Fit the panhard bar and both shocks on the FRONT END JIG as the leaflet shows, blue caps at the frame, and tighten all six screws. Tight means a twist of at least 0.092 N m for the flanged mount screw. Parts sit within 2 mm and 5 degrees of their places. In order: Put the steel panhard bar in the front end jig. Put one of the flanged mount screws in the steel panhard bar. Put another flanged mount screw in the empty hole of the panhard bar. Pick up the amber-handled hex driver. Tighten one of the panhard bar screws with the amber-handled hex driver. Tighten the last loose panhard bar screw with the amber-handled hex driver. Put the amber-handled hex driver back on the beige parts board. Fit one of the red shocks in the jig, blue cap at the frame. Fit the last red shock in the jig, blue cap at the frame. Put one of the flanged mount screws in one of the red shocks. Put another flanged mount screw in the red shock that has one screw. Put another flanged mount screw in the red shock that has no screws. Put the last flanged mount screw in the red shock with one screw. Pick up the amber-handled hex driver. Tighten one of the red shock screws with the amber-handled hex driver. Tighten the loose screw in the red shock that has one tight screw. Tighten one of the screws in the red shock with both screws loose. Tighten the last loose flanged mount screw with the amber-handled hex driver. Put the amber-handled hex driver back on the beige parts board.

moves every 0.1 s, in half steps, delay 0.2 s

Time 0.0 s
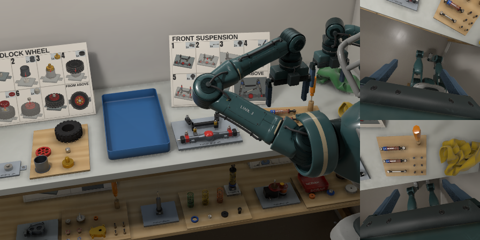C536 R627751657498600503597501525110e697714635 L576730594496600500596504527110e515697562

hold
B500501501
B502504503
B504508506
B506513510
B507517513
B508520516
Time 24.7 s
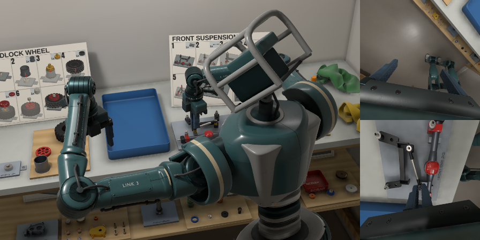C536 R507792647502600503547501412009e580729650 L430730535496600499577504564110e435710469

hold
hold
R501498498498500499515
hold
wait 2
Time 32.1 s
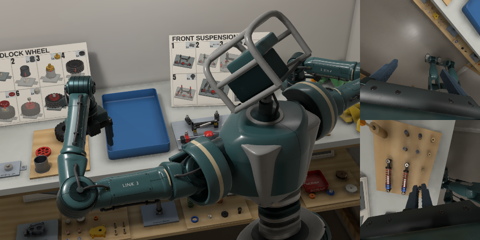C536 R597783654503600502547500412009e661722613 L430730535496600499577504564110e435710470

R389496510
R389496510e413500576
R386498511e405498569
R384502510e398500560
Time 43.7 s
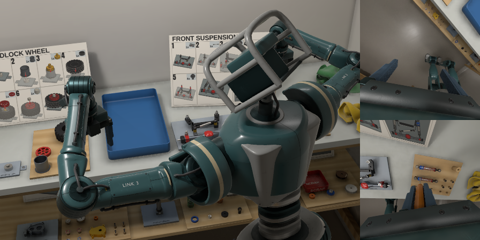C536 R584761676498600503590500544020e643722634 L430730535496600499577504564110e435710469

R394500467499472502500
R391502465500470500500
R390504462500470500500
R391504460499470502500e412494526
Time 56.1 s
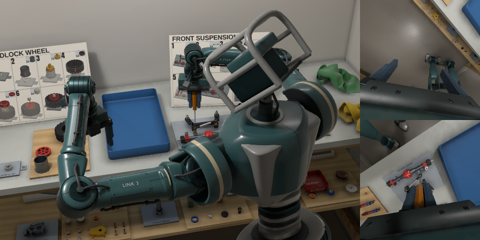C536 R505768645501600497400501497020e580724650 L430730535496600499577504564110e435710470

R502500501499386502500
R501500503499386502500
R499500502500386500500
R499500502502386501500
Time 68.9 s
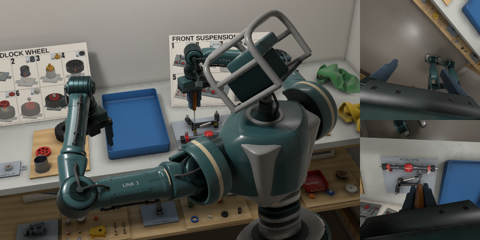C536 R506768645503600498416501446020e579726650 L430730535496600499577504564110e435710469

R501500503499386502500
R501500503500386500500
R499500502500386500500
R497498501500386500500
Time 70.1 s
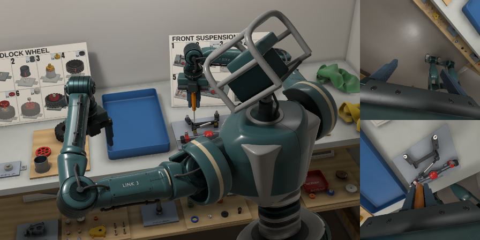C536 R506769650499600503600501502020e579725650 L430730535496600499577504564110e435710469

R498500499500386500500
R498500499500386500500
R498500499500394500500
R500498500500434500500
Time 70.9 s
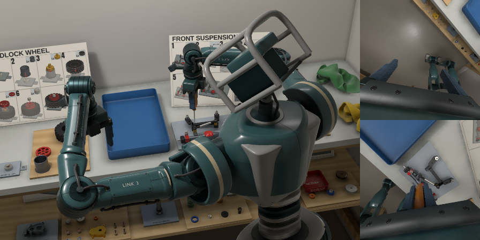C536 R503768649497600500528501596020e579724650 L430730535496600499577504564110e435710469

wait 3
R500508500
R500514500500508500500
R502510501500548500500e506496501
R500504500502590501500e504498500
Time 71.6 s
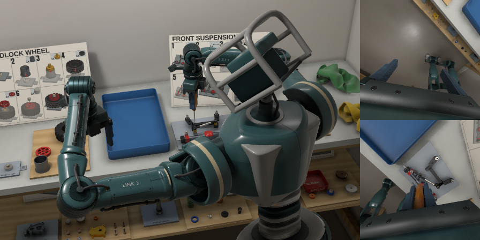C536 R503769649497600500528501596020e579725650 L430730535496600499577504564110e435710469

R502502501500610500500
R502502501500614500500
R502504501499616502500
R502502501500614500500
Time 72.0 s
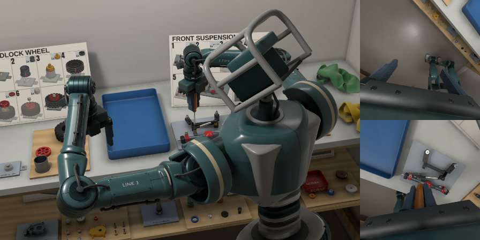C536 R505770650498600502575501566020e579725650 L430730535496600499577504564110e435709469

R502502501500614500500
R502502501500614500500
R502502501500614500500
R500502500500614500500
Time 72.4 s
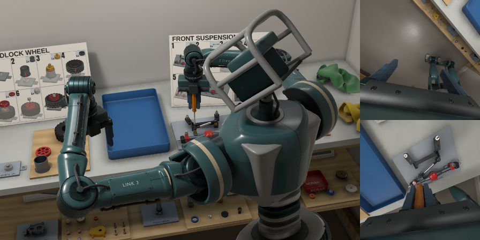C536 R507770650500600503599500485020e579725650 L430730535496600499577504564110e435709469

R501502498502614501500
R501502498502614501500e506496501
R500502500499614502500
R500502500500616500500
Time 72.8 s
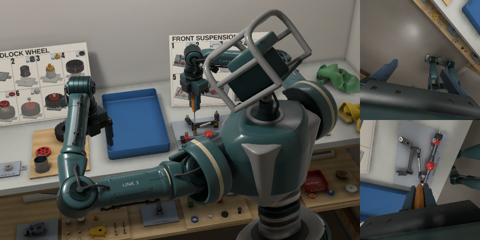C536 R508770648502600502562500422020e580726650 L430730534496600499577504564110e435709469

R498502499500616500500
R500502500502614501500
R500502500502614501500
R500502500500614500500
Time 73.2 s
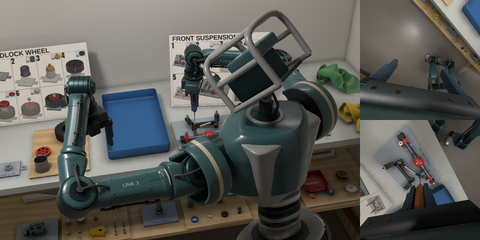C536 R507770646503600499470500405020e580726650 L430730534496600499577504564110e435710469

R498502499500614500500
R498502499501614498500
R497502501501614498500
R499502502500614500500
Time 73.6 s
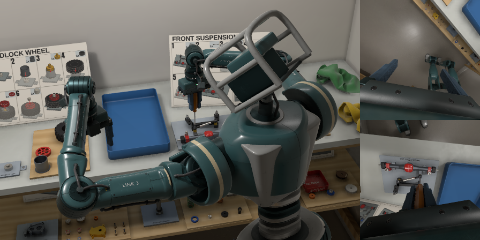C536 R505770645501600497408500460020e580727650 L430730535496600499577504564110e435710469

R499502502500616500500
R499502502500614500500
R499502502501614498500
R499500502501606498500
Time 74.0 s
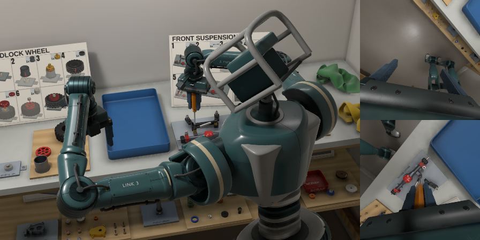C536 R504770646499600497411501545020e579728650 L430730535496600499577504564110e435710469

R499496502500566500500
R502490501500514500500
R501490498500456500500
R501490498500410500500
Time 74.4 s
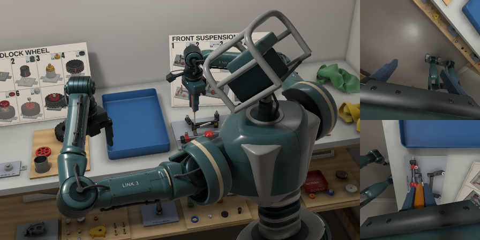C536 R503770647497600498459501591020e579729650 L430730535496600499577504564110e435710469

R501496498500390500500
R503500499500386500500
R502502501500386500500
R502500501502388501500
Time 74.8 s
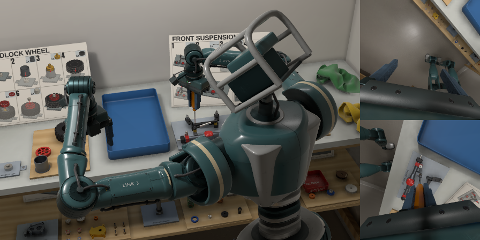C536 R503769646499600497419501559020e579728650 L430730535496600499577504564110e435710469

R502500501502386501500
R502500501500384500500
R502500501500386500500
R502500501500388500500
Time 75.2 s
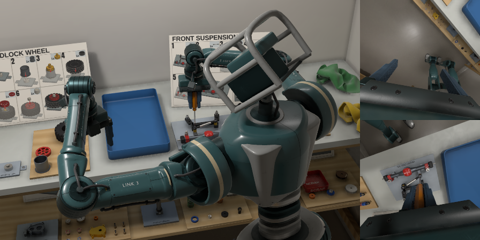C536 R505769645501600497403501476020e580727650 L430730535496600499577504564110e435710469

R502500501500386500500
R499500502500386500500
R499500502500386500500
R499500502500388500500
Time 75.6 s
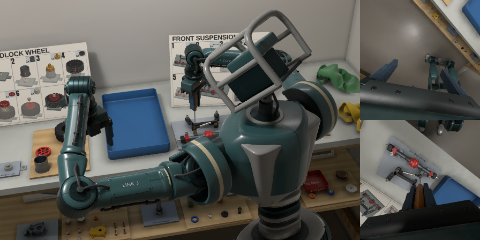C536 R507769646503600499455501411020e580727650 L430730535496600499577504564110e435710469

R499498502500386500500
R499498502500386500500
R499500502500386500500
R499500502499386502500
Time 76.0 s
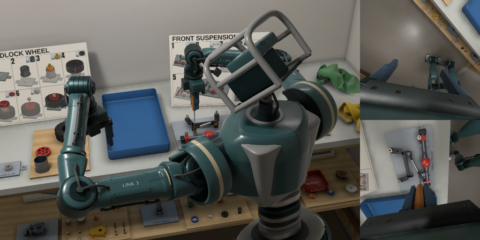C536 R508769648503600502538501408020e580726650 L430730535496600499577504564110e435710469

R497500501499386502500
R497500501500386500500
R498500499500386500500
R498500499500386500500
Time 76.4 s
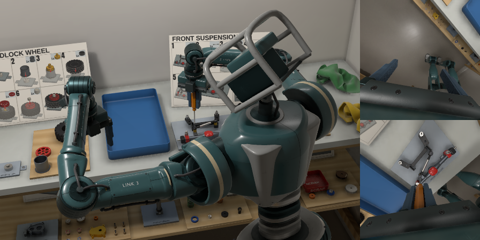C536 R507769649500600503595501470020e580726650 L430730535496600499577504564110e435710469

R498500499500386500500
R498500499500386500500
R498500499500386500500
R498500499502394501500
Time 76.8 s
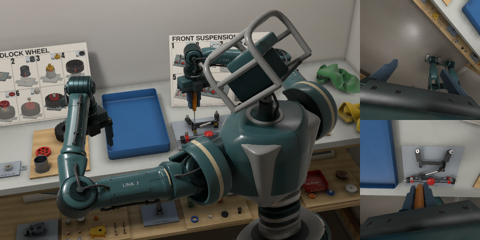C536 R505769650498600501585501553020e579725650 L430730535496600499577504564110e435710469

R498500499502434501500
R500500500500476500500
hold
hold
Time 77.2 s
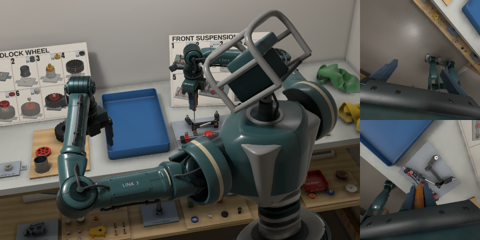C536 R503769649497600500530501595020e579725650 L430730535496600499577504564110e435710469

hold
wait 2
R501506498
R501512498500506500500
R502510501500546500500
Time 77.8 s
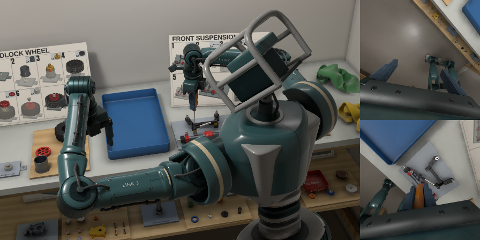C536 R503769649497600500528501596020e579725650 L430730535496600499577504564110e435710469

R500504500500590500500
R502502501500612500500e502494501
R502502501500614500500
R502502501499616502500
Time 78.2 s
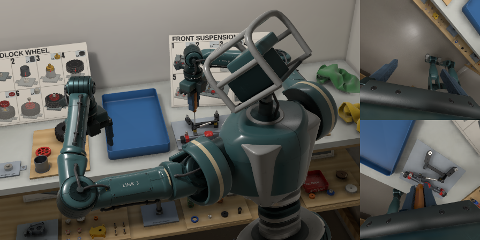C536 R504770650497600502567501574020e579726650 L430730535496600499577504564110e435710469

R502502501497616501500
R503502499498614499500
R503502499500614500500
R503502499500614500500
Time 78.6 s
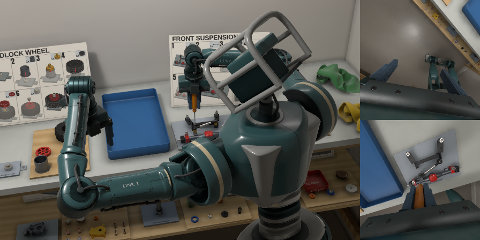C536 R506770650499600503600501496020e580725650 L430730535496600499577504564110e435710470

R503502499500614500500
R501502498498614499500
R501502498500614500500
R501502498500614500500
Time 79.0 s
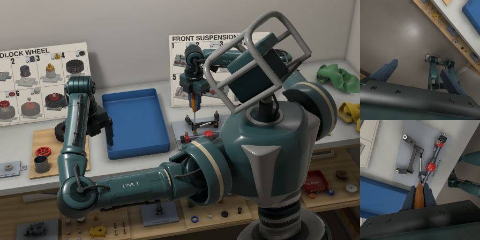C536 R508770648501600503570501429020e580726650 L430730535496600499577504564110e435710470

R501502498500614500500
R501502498500614500500
R498502499500614500500
R498502499500614500500
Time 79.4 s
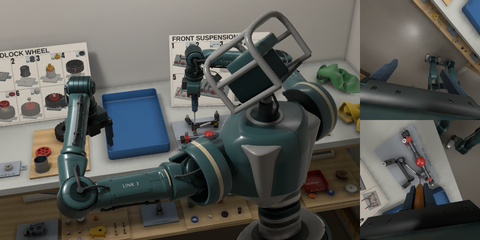C536 R507770646503600500481501402020e580727650 L430730535496600499577504564110e435710470

R500502500500614500500
R500500500500614500500
R498500499500614500500
R498500499499614497500
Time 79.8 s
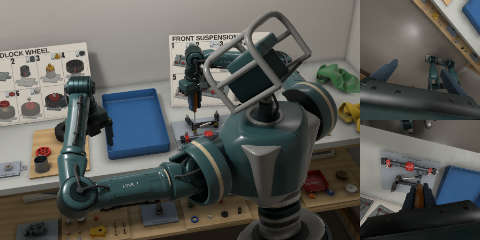C536 R506770645502600498413500451020e580728650 L430730534496600499577504564110e435710470

R500500500499614497500
R500500500500614500500
R499500502500616500500
R499500502499614497500
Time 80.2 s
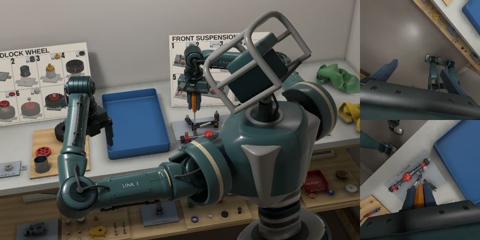C536 R504770646499600497406500534020e579728650 L430730535496600499577504564110e435710470

R499500502499606497500
R500494500500566500500
R502488501500516500500
R502488501500458500500
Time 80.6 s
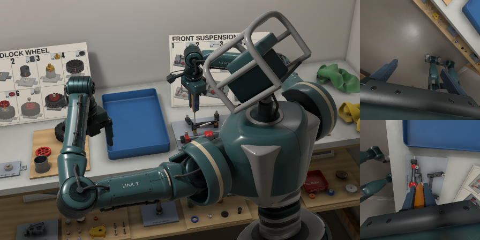C536 R503770647498600498453501588020e579729650 L430730535496600499577504564110e435710470

R503488499501414498500
R502496497501394498500
R501502498500392500500
R500502500500390500500
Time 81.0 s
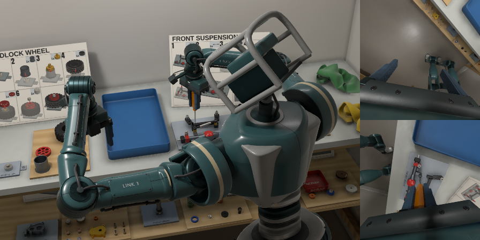C536 R504769647499600497427501568020e579729650 L430730534496600499577504564110e435710470

R502500501500392500500
R502500501500392500500
R502500501500392500500
R502500501500392500500
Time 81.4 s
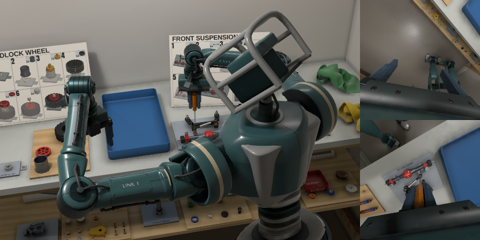C536 R505769645501600497400501493020e579728650 L430730535496600499577504564110e435710470

R502500501499390502500
R502500501499392502500
R501498503500400500500
R499498502500438500500
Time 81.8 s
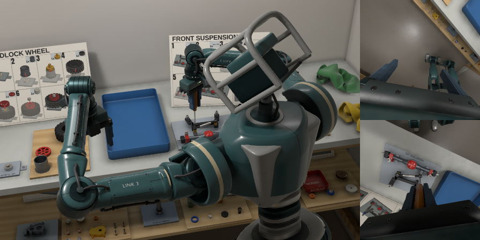C536 R507769645503600498438501421020e580727650 L430730535496600499577504564110e435710470

R500500500500478500500
hold
hold
R500498500500500500500
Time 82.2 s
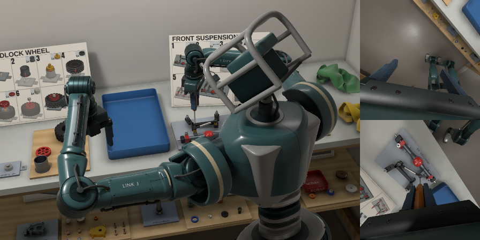C536 R507769646503600500472501404020e580727650 L430730535496600499577504564110e435710470

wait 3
R498502499
hold
R499508497
R499510497500506500500
R500508500500538500500
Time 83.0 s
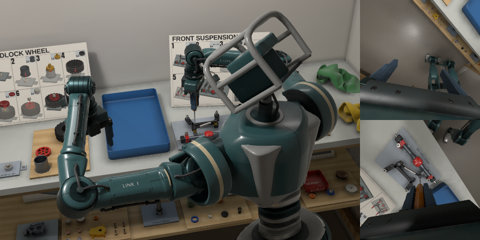C536 R507769646503600500472501404020e580727650 L430730535496600499577504564110e435710470

R498504499500572500500
R499502497500588500500
R499504497500592500500
R498504499499592502500e500500500
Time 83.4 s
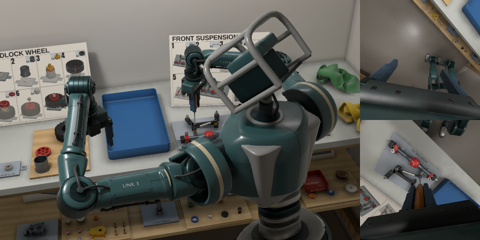C536 R507770645503600499446501416020e580728650 L430730535496600499577504564110e435710470

R498504499500592500500
R498504499500592500500
R498504499498586499500
R500504500498556499500
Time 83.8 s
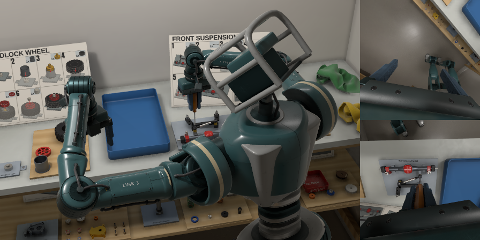C536 R505770645502600498405501469020e579728650 L430730535496600499577504564110e435710469

R500504500
R500504500500506500500
hold
hold
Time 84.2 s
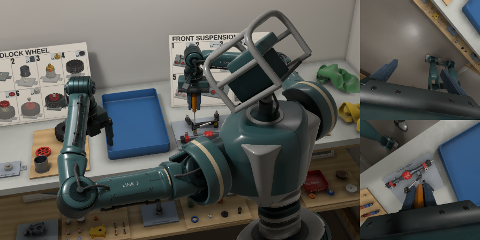C536 R504770645501600497400501508021e579729650 L430730534496600499577504564110e435710469

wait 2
R500504500500484500500
R500502500500470500500
R500492500500476500500
R500482500500486500500
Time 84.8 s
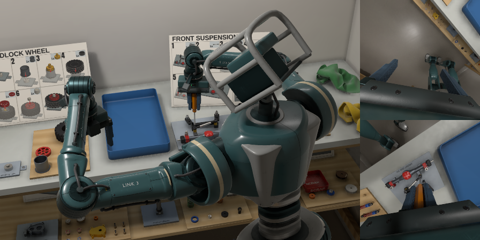C536 R504770645501600497400501505020e579729650 L430730534496600499577504564110e435710469

R503476502500474500500
R509480505500452500500
R514486508500426500500
R515490509500406500500
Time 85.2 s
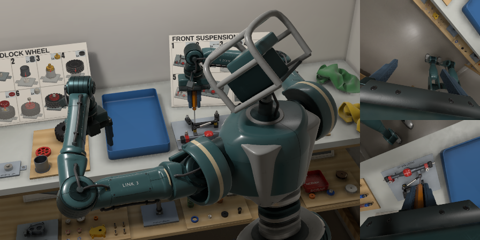C536 R505767645501600497401501487020e579727650 L430730535496600499577504564110e435710469

R517492510500396500500
R517494510500390500500
R520496510500388500500
R520496510500388500500
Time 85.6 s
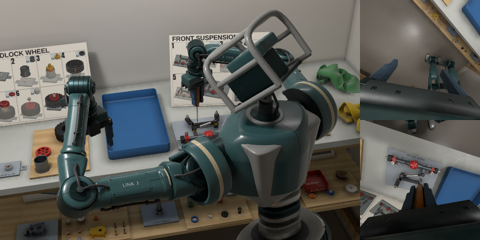C536 R509765647503600498423501436020e582726650 L430730535496600499577504564110e435710469

R519496511500388500500
R519498511500388500500
R519498511500386500500
R517498510498388499500
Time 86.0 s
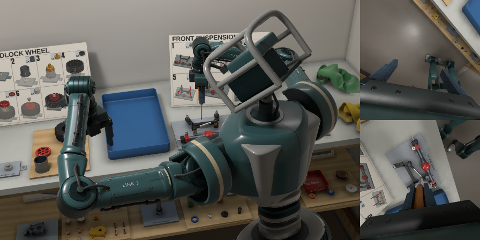C536 R514764650503600501497501400020e586725651 L430730535496600499577504564110e435710469

R517500510498388499500
R519500511500388500500
R519500511500388500500
R517500510500388500500
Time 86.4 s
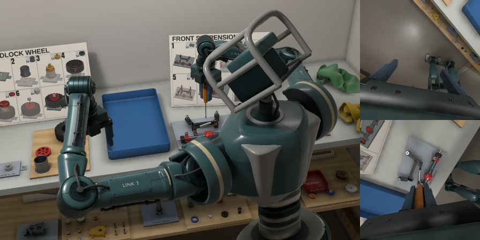C536 R519764654501600503580500440020e590725651 L430730535496600499577504564110e435710469

R517502510500386500500
R517504510500388500500
R519504511500396500500
R517504510500404500500
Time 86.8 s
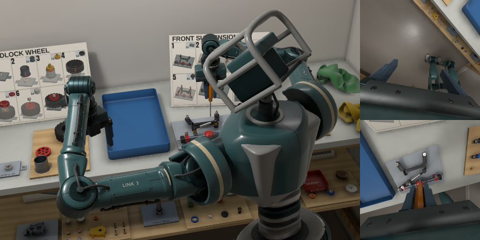C536 R522764658498600503598501521020e594725651 L430730535496600499577504564110e435710469

R512506507500422500500e512494500
R509508505500440500500
R505512503500466500500
R502516501500488500500
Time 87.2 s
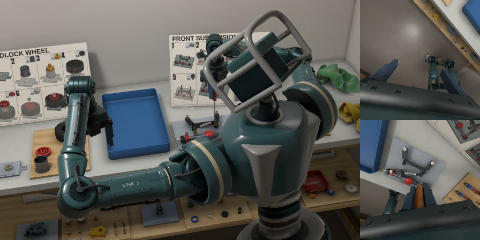C536 R524765660497600501565501576020e598725651 L430730535496600499577504564110e435710469

R500512500
hold
R500500500500500500500
hold
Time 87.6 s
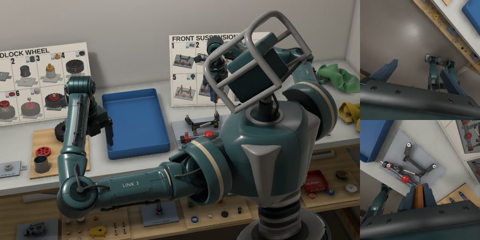C536 R524768660497600500547501588020e599726651 L430730535496600499577504564110e435710470

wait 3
R502506501
R502512501500506500500
R502510501500546500500
R502504501500590500500
R502502501498608499500
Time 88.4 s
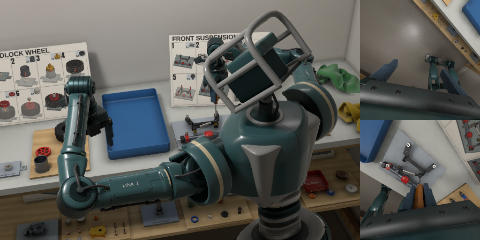C536 R524769660497600501549501587020e599726651 L430730535496600499577504564110e435710470

R502504501498612499500
R502504501498614499500
R502504501500612500500
R501504498500612500500
